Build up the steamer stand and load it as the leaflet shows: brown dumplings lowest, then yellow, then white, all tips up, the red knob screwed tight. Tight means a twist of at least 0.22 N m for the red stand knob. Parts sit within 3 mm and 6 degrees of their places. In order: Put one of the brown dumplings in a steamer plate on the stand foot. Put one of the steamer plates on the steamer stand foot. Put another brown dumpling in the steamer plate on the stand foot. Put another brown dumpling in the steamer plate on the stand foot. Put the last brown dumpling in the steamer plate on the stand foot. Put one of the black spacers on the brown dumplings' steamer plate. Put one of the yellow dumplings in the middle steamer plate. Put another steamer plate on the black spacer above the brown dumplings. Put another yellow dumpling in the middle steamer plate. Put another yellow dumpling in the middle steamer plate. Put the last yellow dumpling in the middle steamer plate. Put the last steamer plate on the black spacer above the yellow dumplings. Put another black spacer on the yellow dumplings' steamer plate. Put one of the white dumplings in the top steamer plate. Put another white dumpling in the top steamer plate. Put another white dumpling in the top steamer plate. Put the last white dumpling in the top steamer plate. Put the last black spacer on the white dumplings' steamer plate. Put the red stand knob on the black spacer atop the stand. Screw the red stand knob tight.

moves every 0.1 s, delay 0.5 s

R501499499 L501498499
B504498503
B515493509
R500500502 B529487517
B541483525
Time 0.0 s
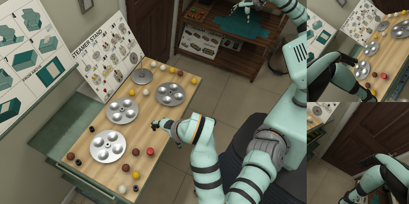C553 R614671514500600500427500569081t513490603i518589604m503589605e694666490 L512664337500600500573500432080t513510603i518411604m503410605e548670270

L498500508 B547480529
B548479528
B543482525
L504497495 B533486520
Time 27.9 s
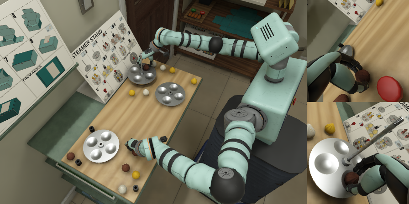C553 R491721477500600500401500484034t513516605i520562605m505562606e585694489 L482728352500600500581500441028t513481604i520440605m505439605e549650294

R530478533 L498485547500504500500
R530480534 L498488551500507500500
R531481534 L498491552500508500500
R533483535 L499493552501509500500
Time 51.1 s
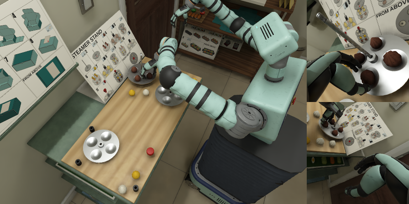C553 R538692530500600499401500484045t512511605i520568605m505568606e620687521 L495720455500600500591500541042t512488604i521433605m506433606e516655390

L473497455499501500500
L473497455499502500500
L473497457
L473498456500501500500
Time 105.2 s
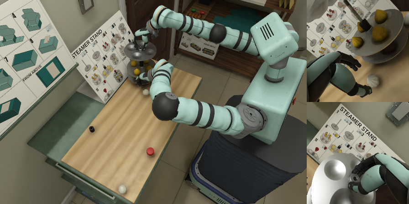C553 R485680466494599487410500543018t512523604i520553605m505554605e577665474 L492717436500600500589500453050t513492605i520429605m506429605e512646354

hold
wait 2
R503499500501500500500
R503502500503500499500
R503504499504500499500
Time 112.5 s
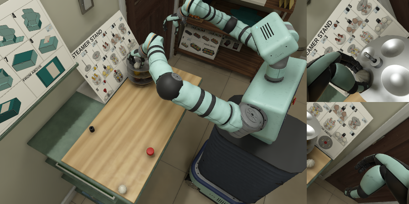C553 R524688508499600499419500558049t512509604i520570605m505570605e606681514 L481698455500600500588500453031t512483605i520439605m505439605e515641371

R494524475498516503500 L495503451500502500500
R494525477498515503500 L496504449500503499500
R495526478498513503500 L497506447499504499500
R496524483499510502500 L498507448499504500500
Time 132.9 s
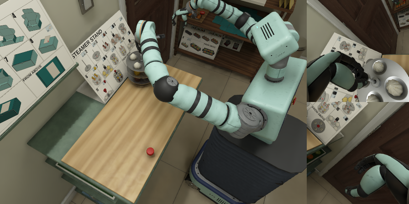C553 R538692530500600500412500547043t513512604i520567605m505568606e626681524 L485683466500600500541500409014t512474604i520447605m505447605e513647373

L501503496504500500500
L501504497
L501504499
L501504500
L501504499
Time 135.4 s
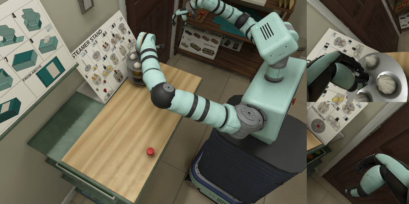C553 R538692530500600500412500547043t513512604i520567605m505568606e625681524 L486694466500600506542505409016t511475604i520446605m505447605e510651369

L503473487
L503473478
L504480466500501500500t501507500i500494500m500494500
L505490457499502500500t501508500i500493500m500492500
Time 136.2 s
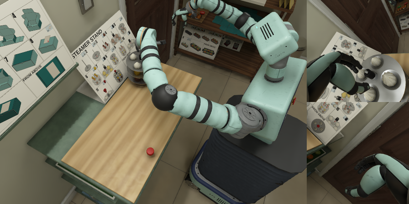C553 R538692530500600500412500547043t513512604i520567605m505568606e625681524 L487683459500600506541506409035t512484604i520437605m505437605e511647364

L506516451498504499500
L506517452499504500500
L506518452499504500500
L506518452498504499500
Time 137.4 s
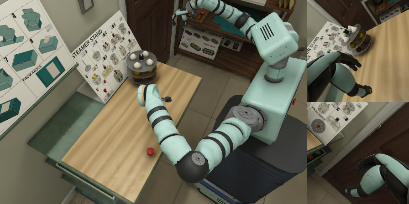C553 R538692530500600500412500547043t513512604i520567605m505568606e625681524 L493700396500600502525502403049t513492604i520430605m505429605e528654308

L506513454
L506510458499502500500
L505506466
L503502476
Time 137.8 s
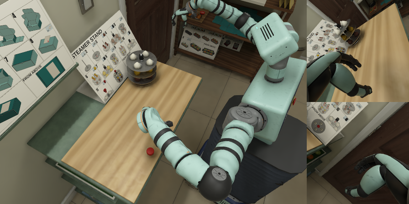C553 R538692530500600500412500547043t513512604i520567605m505568606e625681524 L495708375500600501520501402049t513492604i520430605m505429605e542654296

L502499488
hold
hold
L501499500
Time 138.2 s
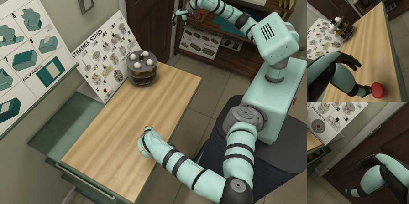C553 R538692530500600500412500547043t513512604i520567605m505568606e625681524 L498714356499600501516501401049t513492604i520430605m505429605e555656289

L501500500
L501505500
L501511501
L501517502
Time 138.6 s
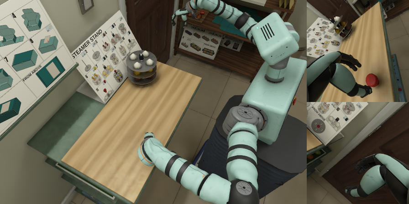C553 R538692530500600500412500547043t513512604i520567605m505568606e625681524 L498715351500600500516500401049t513492604i520430605m505429605e559656288

L501520501t500496500i500503500m500502500
L501517500500500500500t500490500i500509500m500508500
L501511500t500487500i500512500m500511500
L501504500t500488500i500512500m501511500
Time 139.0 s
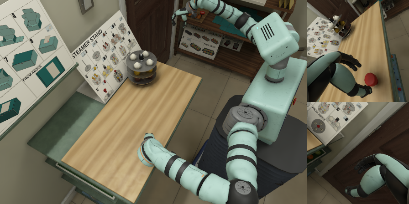C553 R538692530500600500412500547043t513512604i520567605m505568606e625681524 L498717351500600500516500401049t513492604i520430605m505429605e558656288

L502500500t500491500i499505500m501511500
Lt500503500i499500500m500504500
Lt500498499i499503499m500500499
Lt501492498i499505499m499501499
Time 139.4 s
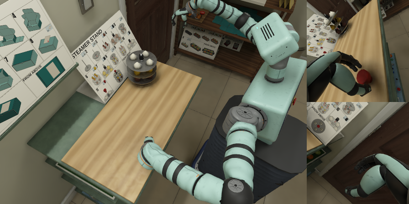C553 R538692530500600500412500547043t513512604i520567605m505568606e625681524 L498725351500600500516500401039t513487604i520435605m505433605e555656289

L501497501t501486497i499507499m500502499
L500491507m500504499
L499484514i499508499m500505499
L499478525500498500500i499508498
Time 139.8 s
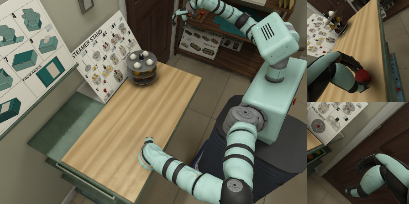C553 R538692530500600500412500547043t513512604i520567605m505568606e625681524 L498726351500600500516500401029t513483605i520440606m506442605e555656289

L498475534500495500500
L497475539500490500500
L497476541501485500500
L497478539501483500500
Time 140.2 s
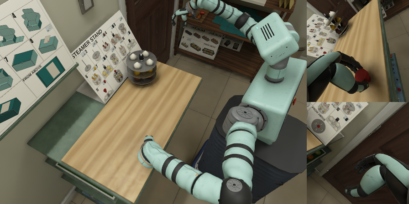C553 R538692530500600500412500547043t513512604i520567605m505568606e625681524 L497724353500600500516500401027t513480604i520441606m505441605e555656289

L497480536500482500500
L498482534501481501500
L498483533501481501500
L498484532501481500500
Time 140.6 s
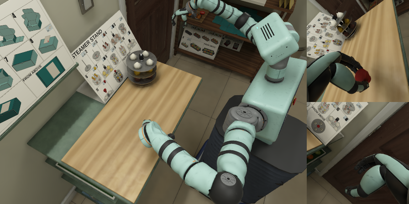C553 R538692530500600500412500547043t513512604i520567605m505568606e625681524 L496714369501600499527499404026t513481604i520441605m505441605e549654292

L498485531501481500500
L498485530501481501500
L498486529500481501500e472499532
L498486529500481500500
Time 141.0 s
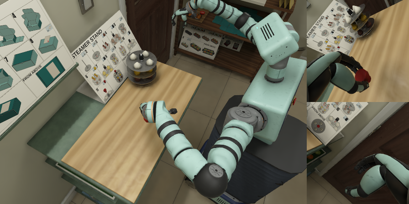C553 R538692530500600500412500547043t513512604i520567605m505568606e625681524 L494706384500600499553499415026t513481604i520442605m505441605e540653298

L498486529500481500500
L499487529501482501500
L499487529501482501500
L498487528500481500500
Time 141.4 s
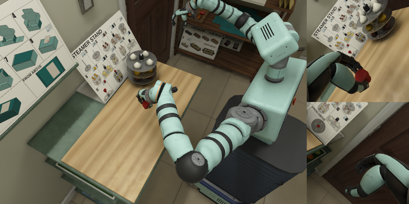C553 R538692530500600500412500547043t513512604i520567605m505568606e625681524 L493700398500600500575500433026t513481604i520442605m505441605e528654308

L498488528500481500500
L499488530500482501500
L498488530500482501500
L498488530500482501500
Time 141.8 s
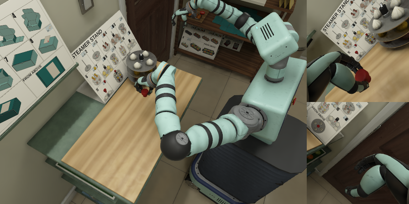C553 R538692530500600500412500547043t513512604i520567605m505568606e625681524 L491695411500600500590500457026t513481604i520442605m505441605e518652323

L498488531501482500500
L498487533501481500500
L498487535500481501500
L497488538500482501500
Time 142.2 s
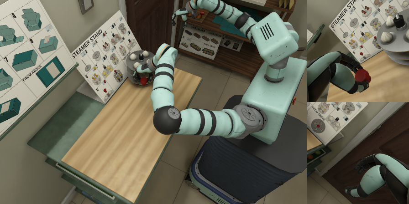C553 R538692530500600500412500547043t513512604i520567605m505568606e625681524 L490690424501600500599499484026t513481604i520442605m505441605e512648342

L497489540500483501500
L496490541501484501500
L496491541501487501500
L497494533501493501500
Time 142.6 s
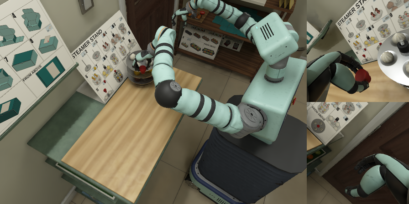C553 R538692530500600500412500547043t513512604i520567605m505568606e625681524 L488685439501600500599499513026t513481604i520442605m505441605e514642363

L498497523501498501500
L499498510
L500499501
hold
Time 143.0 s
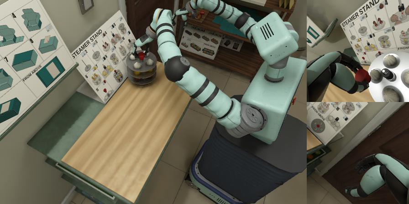C553 R538692530500600500412500547043t513512604i520567605m505568606e625681524 L486681457501600500593500538026t513481604i520442605m505441605e522639389

hold
hold
hold
L501500497
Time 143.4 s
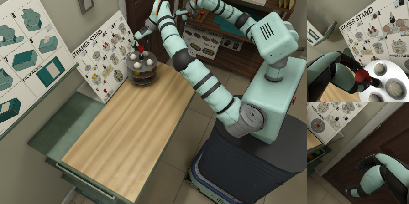C553 R538692531500600500412500547043t513512604i520567605m505568606e625681524 L486680467500600500591500542026t513481604i520442605m505441605e530644404

L501502496501500499500
L501504496501500498500
L501504496
L501504497
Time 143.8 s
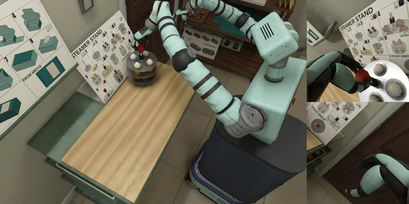C553 R538692530500600500412500547043t513512604i520567605m505568606e625681524 L485680467500600500591500541026t513481604i520442605m505441605e530644404

L501504498
L501504498
L501502498
L501501498
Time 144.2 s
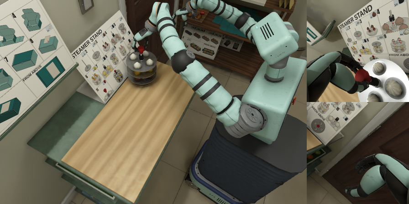C553 R538692530500600500412500547043t513512604i520567605m505568606e625681524 L486682466501600501591498541026t513481604i520442605m505441605e529645403

hold
hold
L501500498499500500500t502487497m500505498
L501500498499502501500
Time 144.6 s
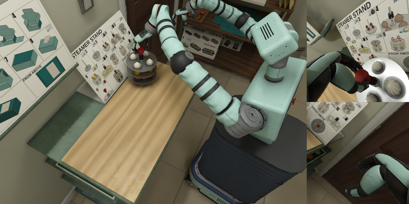C553 R538692530500600500412500547043t513512604i520567605m505568606e625681524 L486684466501600501591498541026t513481604i520442605m505442605e528645403

L501500498499514501500i499508498
L501500498500529500500
L500500498500541499500
L500501498500549499500
L501500498500553499500
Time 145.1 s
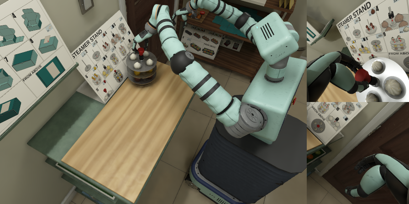C553 R538692530500600500412500547043t513512604i520567605m505568606e625681524 L486684466501600500591499541026t513481604i520442605m505442605e528645403

L501500499501554499500
L501500499501553500500e483524473
L501500498501553500500
L501500498500553500500
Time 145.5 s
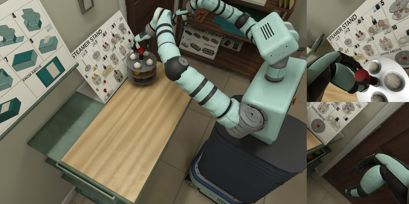C553 R538692530500600500412500547043t513512604i520567605m505568606e625681524 L486684466500600499600500504026t514481604i520442605m505442604e521645392

L501500499500553500500
L501500499500554500500
L501500498501552499500
L501500498501545499500t499487497
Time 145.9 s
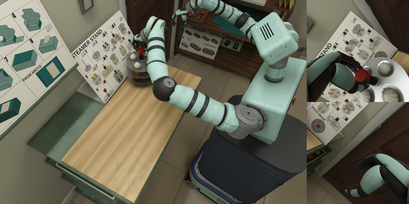C553 R538692530500600500412500547043t513512604i520567605m505568606e625681524 L486684466500600499573499431026t514480604i520441605m505442604e511654377

L501500498500537500500t499491498i500507499m500504499
L502500498500522501500t500497500i500502500m500501500
L502500498500508501500t500501500i500499500m500499500
Lt500501500
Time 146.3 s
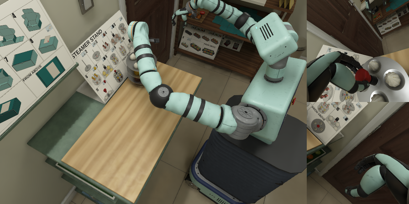C553 R538692530500600500412500547043t513512604i520567605m505568606e625681524 L485684466499600499501499400026t514480604i520441605m505442604e510663379

L501500497500498500500t500501500i500498500m500498500
L501500498500487500500t500502500i499498500m500497500
L501499497500473500500t500504500i499496500m500496500
L502499497500462500500m500497500
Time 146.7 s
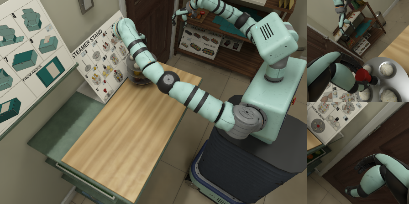C553 R538692530500600500412500547043t513512604i520567605m505568606e625681524 L485684466500600500450500414027t514481604i520441606m505441605e516662394

L502498497500455500500i500498500
L502498498501452500500t499501500m500499500e495485473
L502498500501452500500t499501500
L502498500501451500500m500499501
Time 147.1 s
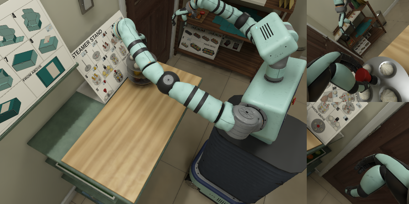C553 R538692530500600500412500547043t513512604i520567605m505568606e625681524 L485684466499600500456500410031t514483604i520438606m505439605e515663391

L502499500501451500500
L501498499501452500500t499500500
L501498499500452500500
L501498499500451500500
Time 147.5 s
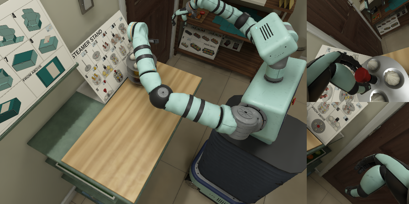C553 R538692530500600500412500547043t513512604i520567605m505568606e625681524 L485685465499600499519499402037t514486604i519435606m505436605e509661376

L502498499500451500500
L502498499499451500500
L501497499499452501500t500497500i500503500m500503500
L502497500499458501500t500491500i500509500m500509500
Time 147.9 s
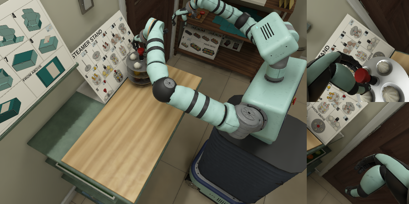C553 R538692530500600500412500547043t513512604i520567605m505568606e625681524 L486685466500600499580499440038t513486604i520435606m505435606e512651377

L503498499500467500500t500498500i500502500m500501500
L502499498500482500500t501495499i500501499m500501499
L502499497499494500500t501491498i500501499m500502498
Lt501488497i500504499m500505498
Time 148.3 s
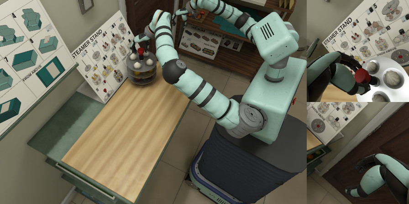C553 R538692530500600500412500547043t513512604i520567605m505568606e625681524 L485685466501600500599499511038t513486604i520435606m505435606e522644393

L501499497
Lt501488498i499506499m500506499
hold
hold
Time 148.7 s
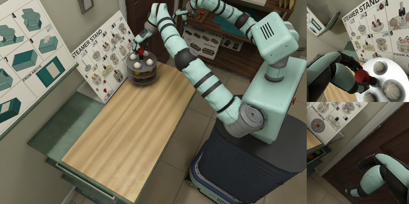C553 R538693531500600500412500547043t513512604i520567605m505568606e625681524 L485684466501600500583499556031t512483604i520439605m505439606e533648409

L501499497501500500500t501487497
L501499497501502501500
L501499497501513501500
L501499497501527500500
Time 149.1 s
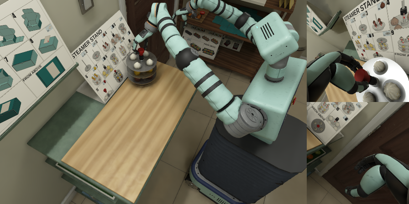C553 R538692530500600500412500547043t513512604i520567605m505568606e625681524 L486684466501600499582500557027t512481604i520441605m505440605e534648410

L500499497500538499500
L500499497500545499500
L500499498501548500500
L500499498501549500500
L500499498500549499500
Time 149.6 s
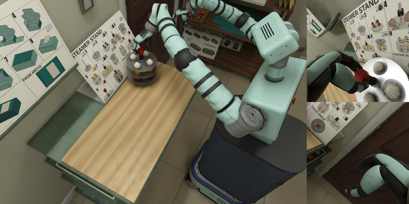C553 R538692531500600500412500547043t513512604i520567605m505568606e625681524 L486684466499600500587500550027t513480604i519441605m505441605e531646406

L500499498500550499500
L500499498501550500500
L500499498501549500500
L500499498500548499500
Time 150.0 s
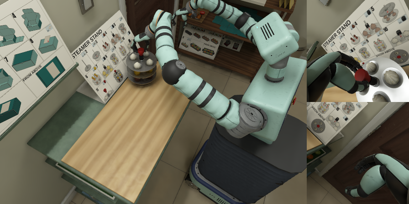C553 R538692530500600500412500547043t513512604i520567605m505568606e625681524 L486684466500600500599500488027t514480604i519441605m505441605e518646388

L500499499500549499500t498488497i500506499
L500499499501549499500
L501499499501548500500
L501499499500542500500
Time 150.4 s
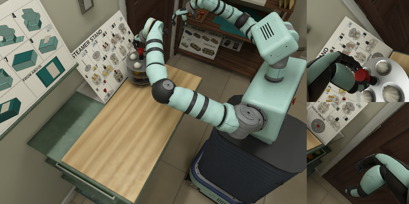C553 R538692530500600500412500547043t513512604i520567605m505568606e625681524 L486684466500600500564500423027t514480604i519441605m505441605e510655375

L501499499500533500500t498492498i499505499m500504499
L502499499500520500500t499497500i500502500m500502500
L502500498500508500500t500501500i500499500m500499500
L502499497t500501500i500498500m500498500
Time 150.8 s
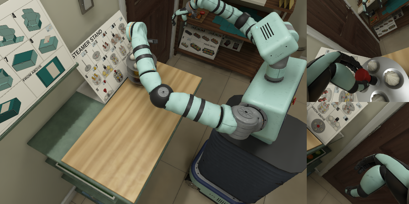C553 R538692530500600500412500547043t513512604i520567605m505568606e625681524 L485684466500600499496499400027t514480604i520440605m505441605e510664379

L502499496499498500500t500501500i500498500m500497500
L502499496500487500500t500502500i500498500m500497500
L502499497500474500500t500504500i500496500m500496500
L502499496500462500500i500497500
